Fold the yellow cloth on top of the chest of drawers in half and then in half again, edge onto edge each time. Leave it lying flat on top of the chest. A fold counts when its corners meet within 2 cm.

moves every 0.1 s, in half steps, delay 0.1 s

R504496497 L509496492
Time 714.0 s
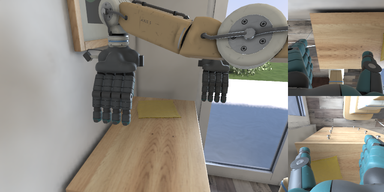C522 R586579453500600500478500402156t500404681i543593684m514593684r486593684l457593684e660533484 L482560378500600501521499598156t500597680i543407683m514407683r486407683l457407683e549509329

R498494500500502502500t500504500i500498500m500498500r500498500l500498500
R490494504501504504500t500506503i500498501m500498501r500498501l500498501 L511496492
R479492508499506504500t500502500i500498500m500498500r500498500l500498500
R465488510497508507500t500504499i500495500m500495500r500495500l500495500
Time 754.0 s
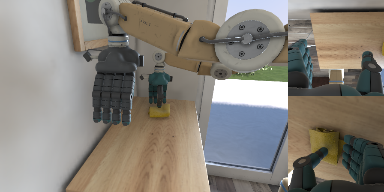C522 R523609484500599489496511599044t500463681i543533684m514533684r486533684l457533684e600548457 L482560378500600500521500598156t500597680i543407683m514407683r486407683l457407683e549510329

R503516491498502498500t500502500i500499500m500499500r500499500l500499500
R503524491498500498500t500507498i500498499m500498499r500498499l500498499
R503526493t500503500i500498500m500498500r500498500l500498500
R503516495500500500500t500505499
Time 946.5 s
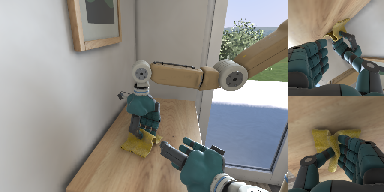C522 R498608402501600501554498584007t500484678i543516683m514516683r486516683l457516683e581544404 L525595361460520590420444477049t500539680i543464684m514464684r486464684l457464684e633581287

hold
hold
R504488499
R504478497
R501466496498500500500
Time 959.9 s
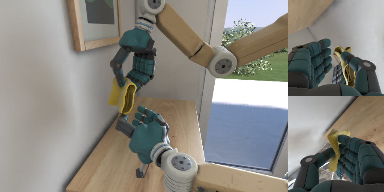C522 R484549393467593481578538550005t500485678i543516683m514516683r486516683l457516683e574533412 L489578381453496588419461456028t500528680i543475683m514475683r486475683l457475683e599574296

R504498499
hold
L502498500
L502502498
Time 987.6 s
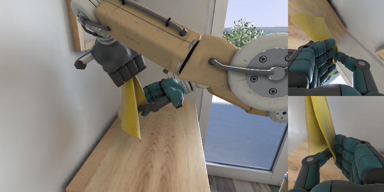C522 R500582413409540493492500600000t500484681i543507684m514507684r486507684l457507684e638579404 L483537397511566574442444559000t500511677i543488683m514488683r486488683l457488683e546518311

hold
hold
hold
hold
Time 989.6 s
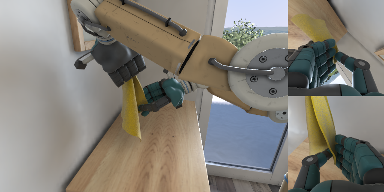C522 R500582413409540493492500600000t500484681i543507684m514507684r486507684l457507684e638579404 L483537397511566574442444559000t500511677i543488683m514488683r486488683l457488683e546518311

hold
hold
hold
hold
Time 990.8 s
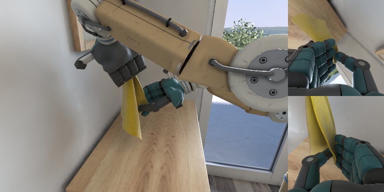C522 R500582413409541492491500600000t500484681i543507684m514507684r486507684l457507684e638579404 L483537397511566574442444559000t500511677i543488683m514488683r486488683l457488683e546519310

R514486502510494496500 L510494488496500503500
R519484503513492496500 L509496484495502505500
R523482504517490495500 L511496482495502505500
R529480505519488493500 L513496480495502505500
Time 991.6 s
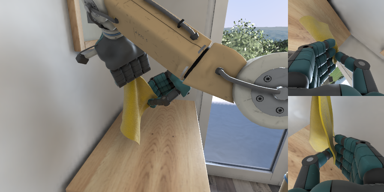C522 R509575416414550490477479595000t500484681i543507684m514507684r486507684l457507684e639579412 L486537391507572569447445564000t500511677i543488683m514488683r486488683l457488683e548524308

R529462503527484489500 L516498473491502506500
R529462501525482490500 L514500473493500505500
R526464498525482490500 L514504473491500508500
R526466496525484490500 L516510473491500508500
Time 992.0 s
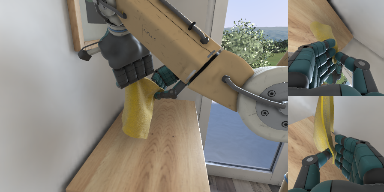C522 R516567417420559491462461584000t500484681i543507684m514507684r486507684l457507684e636577419 L488538385502577564450446567000t500511677i543488683m514488683r486488683l457488683e549528307

R523468494525484490500 L514512475493500507500
R523474494525484490500 L514520473493498505500
R521476492525484490500 L514524473493498505500
R521480490525484490500 L514530473491498508500
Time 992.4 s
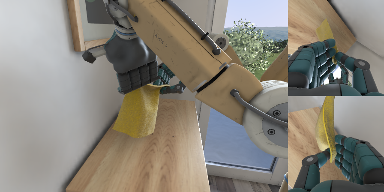C522 R521561417425566493449450571000t500484681i543507684m514507684r486507684l457507684e630575422 L491542379497581559452447570000t500511677i543488683m514488683r486488683l457488683e552534306

R518484489523486490500 L514532473491498508500
R516486487522486488500 L514534475493498505500
R512488486520488488500 L512532478495498505500
R508488486517490491500 L510530478495496505500
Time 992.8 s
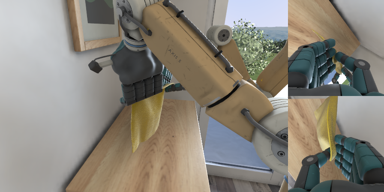C522 R524558415431573497438444555000t500484681i543507684m514507684r486507684l457507684e623573419 L493550374492583554453449572000t500511677i543488683m514488683r486488683l457488683e557541305

R508490486513490494500 L511524482494496503500
R508492486511492494500 L510518486494498503500
R506494489509494494500 L508514488
R505494491506496497500 L505508493
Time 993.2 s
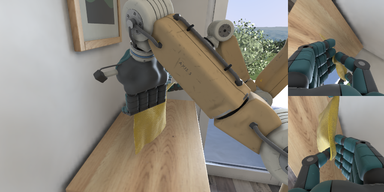C522 R526557413435576499432443546000t500484681i543507684m514507684r486507684l457507684e618572413 L494555371488585551453450573000t500511677i543488683m514488683r486488683l457488683e561547305

R503494495504498497500 L503504493498498500500
L503500495
hold
R504498497
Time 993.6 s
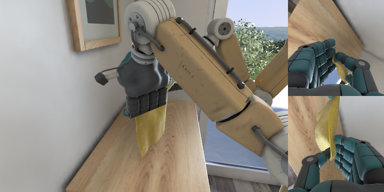C522 R526557412437577500430443543000t500484681i543507684m514507684r486507684l457507684e616572411 L494557370488586550453450573000t500511677i543488683m514488683r486488683l457488683e562548305

hold
hold
hold
hold
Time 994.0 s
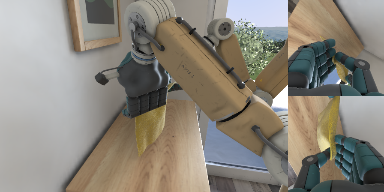C522 R526557412437577500430443544000t500484681i543507684m514507684r486507684l457507684e616572411 L495557370488586550453450573000t500511677i543488683m514488683r486488683l457488683e562548305

hold
hold
hold
hold
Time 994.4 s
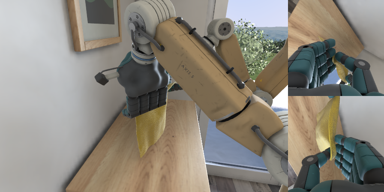C522 R526557412437577500430443544000t500484681i543507684m514507684r486507684l457507684e616572411 L495557370488586550453450573000t500511677i543488683m514488683r486488683l457488683e562548305

hold
hold
hold
hold
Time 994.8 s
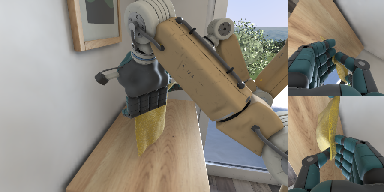C522 R526557412437577500430443544000t500484681i543507684m514507684r486507684l457507684e616572411 L495557370488586550453450573000t500511677i543488683m514488683r486488683l457488683e562548305

hold
hold
hold
hold
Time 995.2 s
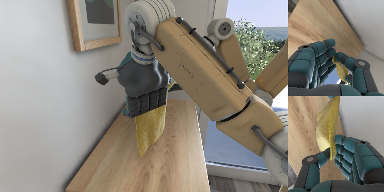C522 R526557412437577500430443544000t500484681i543507684m514507684r486507684l457507684e616572411 L495557370488586550453450573000t500511677i543488683m514488683r486488683l457488683e562548305

hold
hold
hold
hold
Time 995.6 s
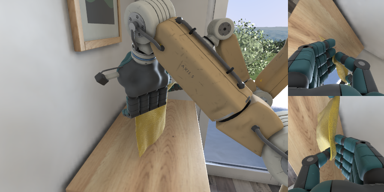C522 R526557412437577500430443544000t500484681i543507684m514507684r486507684l457507684e616572411 L495557370488586550453450573000t500511677i543488683m514488683r486488683l457488683e562548305

hold
hold
hold
hold
hold
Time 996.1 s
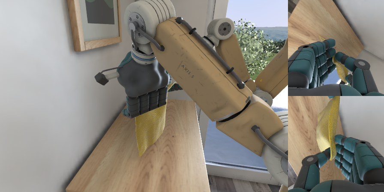C522 R526557412437577500430443544000t500484681i543507684m514507684r486507684l457507684e616572411 L495557370488586550453450573000t500511677i543488683m514488683r486488683l457488683e562548305

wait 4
R502502498 L502502500
R502508498 L500508502502502500500
R500514500502502500500 L498516502
R494516503504502499500 L494520503
R485524509508504497500 L487526506500498502500
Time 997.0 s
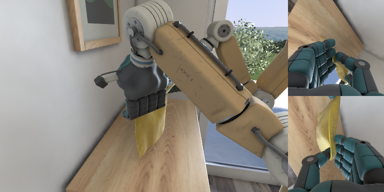C522 R526559412437577501430443544000t500484681i543507684m514507684r486507684l457507684e618573409 L494559371488585551453450573000t500511677i543488683m514488683r486488683l457488683e563548305

R480530516509508494500 L478530514
R477532520509510494500 L474532517500496500500
R476532524510508496500 L475532519500494500500
R474532525508506497500 L477532518500492502500
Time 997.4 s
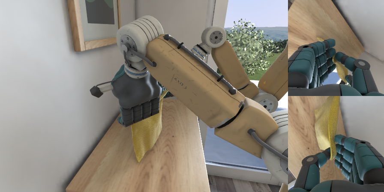C522 R521566416440580508430443544000t500485681i543507684m514507684r486507684l457507684e617573405 L489566374488585551452450572000t500511677i543488683m514488683r486488683l457488683e563548306

R475530521506506497500 L477528520500492502500
R474528515506504499500 L475528521500492502500
R471528511504502499500 L475528519500494502500
R472526513 L475528519
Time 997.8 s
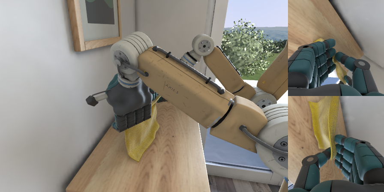C522 R515574421443581514430443544000t500485681i543507684m514507684r486507684l457507684e616572405 L483574379485585550448450570000t500511677i543488683m514488683r486488683l457488683e562546309

R473526519 L475526521
R474528525502502502500 L473528521500498502500
R474528525 L475528519
R475528521 L475528519
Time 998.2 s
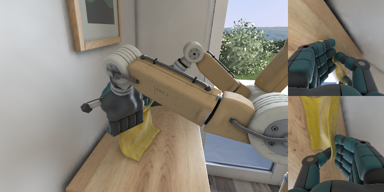C522 R508581425443581515430443544000t500485681i543507684m514507684r486507684l457507684e615571409 L477581384484585550447450569000t500511677i543488683m514488683r486488683l457488683e559541312

R477526518 L476526516
R482522513 L482522513
R486518511 L489514508
R491510506 L496506501
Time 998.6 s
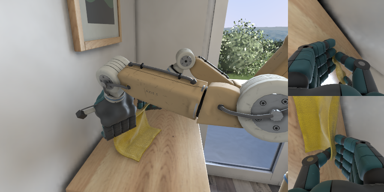C522 R503588430443581516430443543000t500485681i543507684m514507684r486507684l457507684e615571413 L471588389484585550447450569000t500511677i543488683m514488683r486488683l457488683e555533315

R496502501 L502502498
R502498498
hold
hold
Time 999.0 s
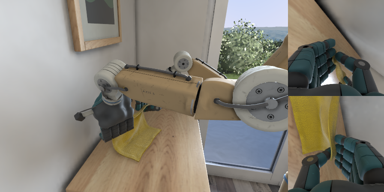C522 R501590431443581516431443543000t500485681i543507684m514507684r486507684l457507684e614570414 L469590390484585550447450569000t500511677i543488683m514488683r486488683l457488683e554530316

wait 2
R502496498
L509494494
R502496498
hold
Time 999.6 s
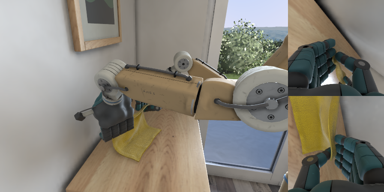C522 R501590431443581516431442543000t500485681i543507684m514507684r486507684l457507684e614570414 L469590390483585550447450568000t500511677i543488683m514488683r486488683l457488683e554530316

hold
R504498497 L511498494502498500500
R506502497500498498500 L516502489
R509508494500496498500 L522508488502496500500
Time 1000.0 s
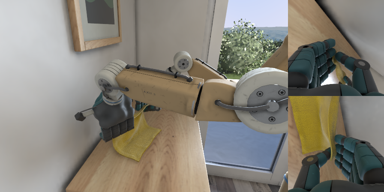C522 R501590431443581516431442543000t500485681i543507684m514507684r486507684l457507684e614570414 L469590389483585550447450568000t500511677i543488683m514488683r486488683l457488683e555532316

R511514494500496498500 L524512488502494500500
R515520493498494498500 L530520487504494499500
R517526491498492498500 L532526484506494499500
R519530491500492498500 L533532482506494499500
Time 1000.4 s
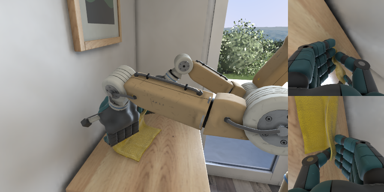C522 R503594430444582513428444542000t500485681i543507684m514507684r486507684l457507684e617571415 L474593387482584551444449565000t500511677i543488683m514488683r486488683l457488683e560541313

R520530488500490498500 L533532482506494499500
R520532488497490496500 L532534484506496499500
R519534491497490496500 L528534487506496499500
R515534495500492498500 L524536488504496499500
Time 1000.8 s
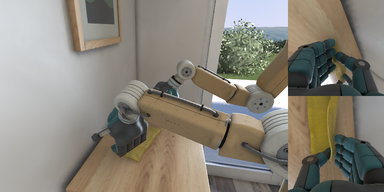C522 R507601429445583508424446537000t500485681i543507684m514507684r486507684l457507684e621573414 L480601384480582553441446560000t500511677i543488683m514488683r486488683l457488683e568551310

R516534497502494498500 L520536488502496500500
R511526496500496500500 L517528491
R509522492 L511518494500498500500
R507512493 L508510497
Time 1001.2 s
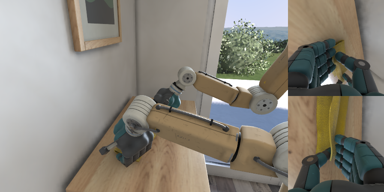C522 R510609428446584505422447534000t500485681i543507684m514507684r486507684l457507684e625575414 L484609382479581554439445557000t500511677i543488683m514488683r486488683l457488683e573557309

R505506495 L506504497
hold
hold
R501496496
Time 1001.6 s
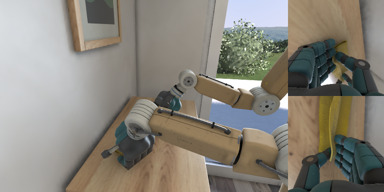C522 R511611428445584505422447533000t500485681i543507684m514507684r486507684l457507684e627575413 L484611382478581554439446557000t500511677i543488683m514488683r486488683l457488683e574557309

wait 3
L502496498
L500496498
hold
hold
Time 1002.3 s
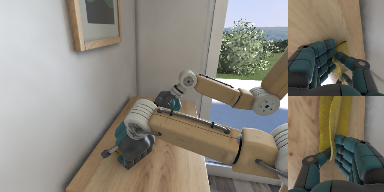C522 R510611427445584505422447534000t500485681i543507684m514507684r486507684l457507684e627575413 L484611382478581554439446557000t500511677i543488683m514488683r486488683l457488683e574557309

hold
R502492498 L504494497
R500488500 L502490498498500500500
R498480500 L498484500
R496472501500502500500 L496474503
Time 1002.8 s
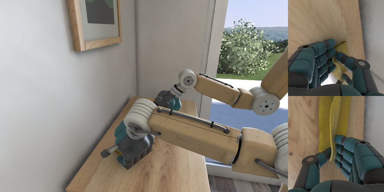C522 R510611427445584505422447534000t500485681i543507684m514507684r486507684l457507684e626575413 L484610382478582554439446558000t500511677i543488683m514488683r486488683l457488683e573557309

R490464504500504500500 L490462504498502502500
R489460506500506500500 L483450507498504502500
R485458507500506500500 L477444510498506502500
R483458507502506500500 L476446512496508503500
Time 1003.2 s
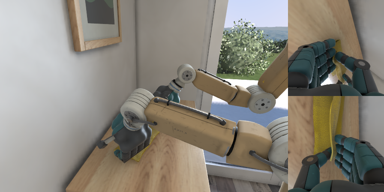C522 R508604429445584506423447536000t500485681i543507684m514507684r486507684l457507684e623574415 L481603384478582553440446559000t500511677i543488683m514488683r486488683l457488683e570553311

R481458509502506502500 L476450512496508503500
R479458510503508504500 L477454510496506501500
R481460507503506504500 L479456508496504501500
R483462507503504504500 L479454510498504502500
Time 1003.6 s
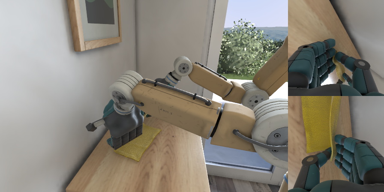C522 R504596431445583510426446539000t500485681i543507684m514507684r486507684l457507684e617571417 L475593387480583552444447564000t500511677i543488683m514488683r486488683l457488683e562544313

R487470506503504504500 L483460507500504502500
R489476504503504504500 L489468504
R494484501 L494478501
R498488498500502502500 L498484500500500502500
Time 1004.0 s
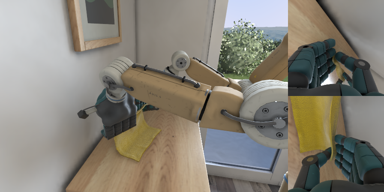C522 R500590433443581513428444541000t500485681i543507684m514507684r486507684l457507684e613569418 L470586390481583552446447566000t500511677i543488683m514488683r486488683l457488683e557536315

R500492498
R502496498500500502500
R502496498
hold
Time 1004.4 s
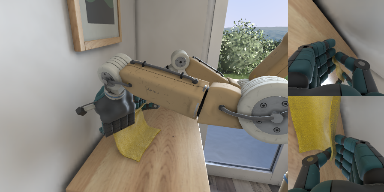C522 R499589433443581514429443541000t500485681i543507684m514507684r486507684l457507684e613569419 L469584390480583551446447566000t500511677i543488683m514488683r486488683l457488683e556535315

hold
hold
L507496495
hold
hold
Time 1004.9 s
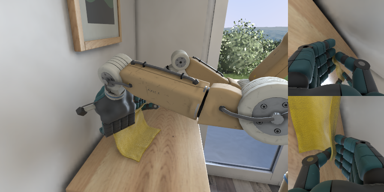C522 R499589434443581514429443541000t500485681i543507684m514507684r486507684l457507684e613569419 L470585390480583552446447565000t500511677i543488683m514488683r486488683l457488683e556535315

L506496497500502500500
hold
hold
R504498497 L507498495
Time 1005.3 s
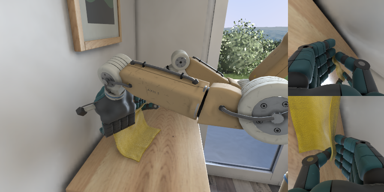C522 R499589434443581514429443541000t500485681i543507684m514507684r486507684l457507684e613569419 L470585390480583552447447566000t500511677i543488683m514488683r486488683l457488683e556535315

R505502495500498500500 L509502492500500498500
R509506494 L513510492500498498500
R511510494500498498500 L514518489
R515518491500496498500 L522528488502498500500
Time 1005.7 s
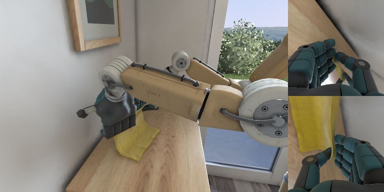C522 R500591433443581513429443541000t500485681i543507684m514507684r486507684l457507684e614569418 L471587389481584551446447566000t500511677i543488683m514488683r486488683l457488683e557536315

R516524489500494498500 L526532485502496498500
R518526489500494498500 L528534483502496498500
R516526489498494498500 L528534485504498497500
R518530489497494496500 L532536484504498497500
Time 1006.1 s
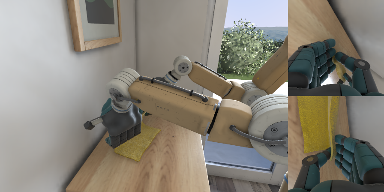C522 R503596431443582510426444538000t500485681i543507684m514507684r486507684l457507684e617571417 L475594386481583552443447564000t500511677i543488683m514488683r486488683l457488683e561543313

R519530491 L531534482504498497500
R518530489500494500500 L531534482504498497500
R518530489500494500500 L528534483504500499500
R518530489500494500500 L526532485504500501500
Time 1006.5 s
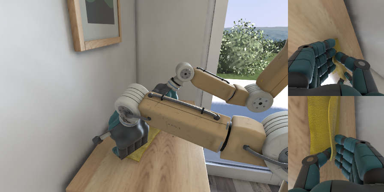C522 R507604430444583507424446535000t500485681i543507684m514507684r486507684l457507684e622573416 L481603383481582554441447561000t500511677i543488683m514488683r486488683l457488683e568551310

R518530489502494502500 L524528488504500501500
R517526491503496504500 L520522488502500502500
R515518491 L514514489503500504500
R511510492501500504500 L511510492
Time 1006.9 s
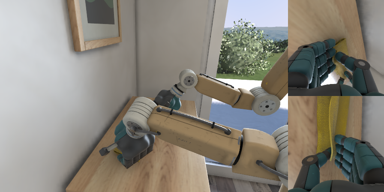C522 R510610428443582506424444532000t500485681i543507684m514507684r486507684l457507684e627576413 L485609381480581556442444560000t500511677i543488683m514488683r486488683l457488683e573557308

R507504495 L509506494502500502500
R504500497
hold
hold
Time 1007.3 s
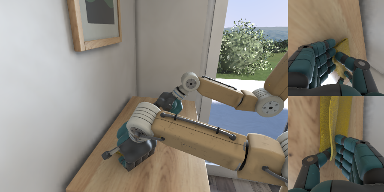C522 R511612427442581506424443532000t500485681i543507684m514507684r486507684l457507684e629577412 L486610381479580557443443559000t500511677i543488683m514488683r486488683l457488683e576559307

hold
hold
hold
L502496498
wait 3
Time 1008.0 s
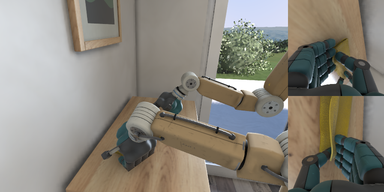C522 R511612427442581506424443532000t500485681i543507684m514507684r486507684l457507684e629576412 L486610381479580557443443559000t500511677i543488683m514488683r486488683l457488683e576559307

R504498497 L508496497
L511498496
R505500495 L513498494502502502500
R505500495 L513498492502504502500
L511496492
